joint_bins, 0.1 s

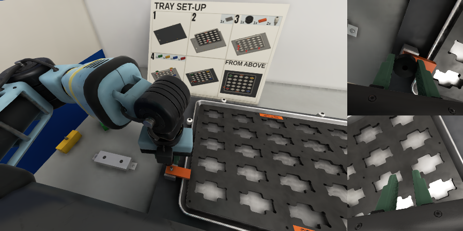R joints 25 73 25 125 -111 96 37, 436 -489 140, 48 -12 -87, -22 -98 1, 24. L joints 116 26 -83 129 -87 96 111, 341 66 84, 2 0 -100, 14 -99 0, 34. Torso joints 403. Base. Camera 193 17 431, 66 15 -73, 22 -98 0

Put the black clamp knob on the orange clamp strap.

128 128 128 128 128 128 128 57 128 124 128 128 128 128 132 67 128 128 128 128
